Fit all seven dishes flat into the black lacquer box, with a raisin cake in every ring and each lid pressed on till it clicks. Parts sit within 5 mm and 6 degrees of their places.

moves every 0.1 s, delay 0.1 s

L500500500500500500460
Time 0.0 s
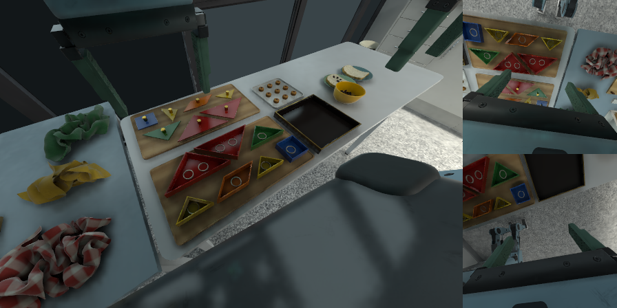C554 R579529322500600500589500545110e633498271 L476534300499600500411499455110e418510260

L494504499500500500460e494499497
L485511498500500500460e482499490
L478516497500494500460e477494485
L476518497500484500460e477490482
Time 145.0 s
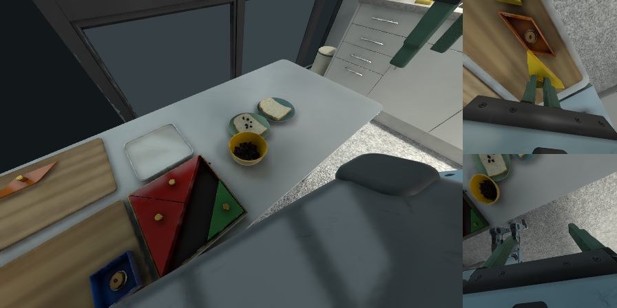C554 R579528321500600500589500545110e632498271 L378580207500600499486499401014e388536134

L529500548501483500500
L529501547501483499500
L531501544500483499500
L534500543500482499500
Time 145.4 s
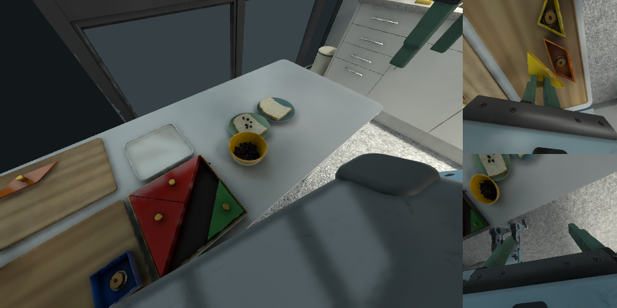C554 R579528321500600500589500545110e632498271 L392580230500600499514499401014e374536156

L536500541501482500500e480499559
L537500540501483500500e486494560
L538499539501483500500e491494562
L540500537500482499500e496495563
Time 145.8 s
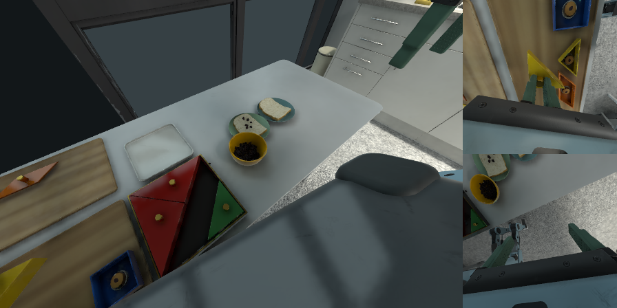C554 R579528321500600500589500545110e633498271 L406581246500600500536500407014e368536183

L541500536500482499500
L541500536501483499500
L542500535501483499500
L542500535500483500500
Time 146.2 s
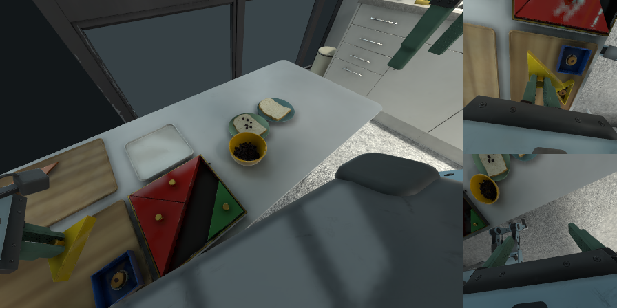C554 R579529321500600500589500545110e633498271 L424581262500600500559500419014e370535211

L542500536500482500500e521495558
L541500536500482499500e525494553
L541499536501483499500e528496549
L541499535501483500500e531496546
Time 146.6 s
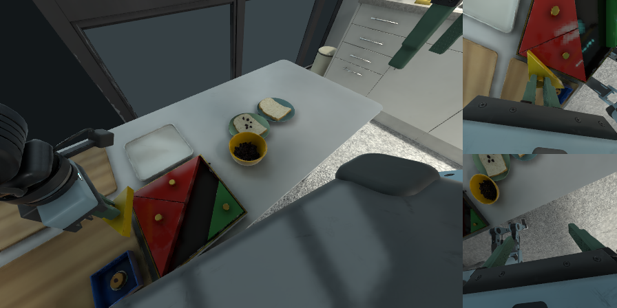C554 R579528321500600500589500545110e632498271 L442580277500600499578499438014e382532235

L542500535500483500500e535496544
L542500536500484500500e536498540
L541500537501487500500e538497536
L540501536501491500500
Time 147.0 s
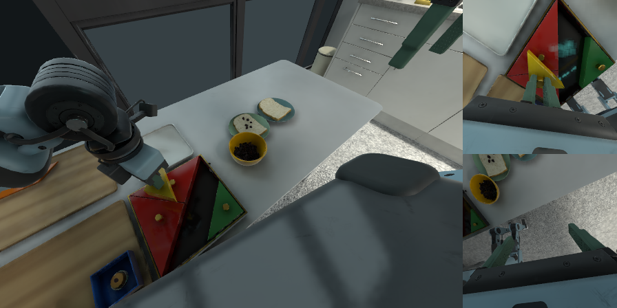C554 R579528321500600500589500545110e632498271 L460580293500600499591500458014e398531253

L538505533500495499500
L534511528500497499500
L521515518
L509516509
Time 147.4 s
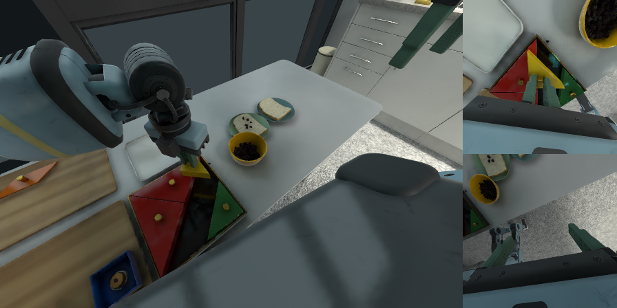C554 R579528321500600500589500545110e632498271 L476585306500600499594500466014e413533263

L502511503
hold
hold
hold
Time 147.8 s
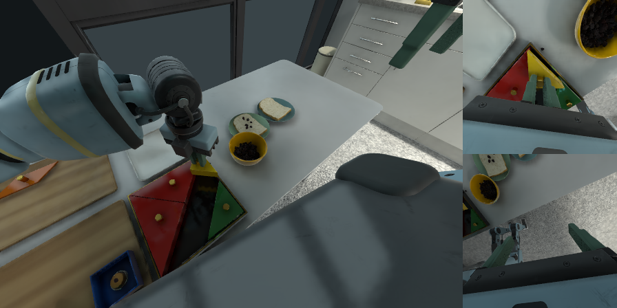C554 R579528321500600500589500545110e632498271 L477588307500600500594500465014e414535263

L499501500
L500503501
L501505501
L501505501
L500505500
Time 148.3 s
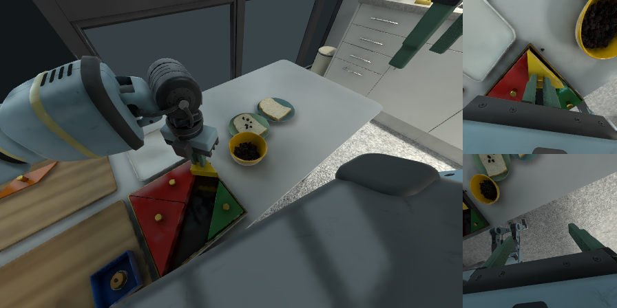C554 R579528321500600500589500545110e633498271 L477589308500600500594500465014e414536264

L500505500
L500505500
L500505500
L500505500
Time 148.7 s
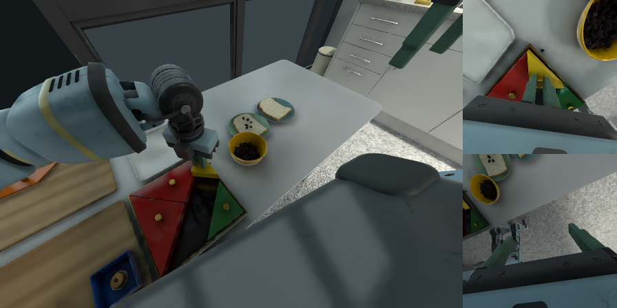C554 R579528321500600500589500545110e632498271 L477592308500600500594500465014e414537264

L500505500
L500505500
L500505500
L500505500
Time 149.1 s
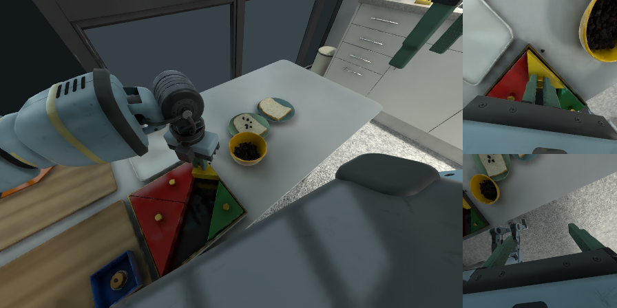C554 R579528321500600500589500545110e633498271 L477594308500600500594500465014e414538264

L500505500
L500504500
L500504500
L500505500
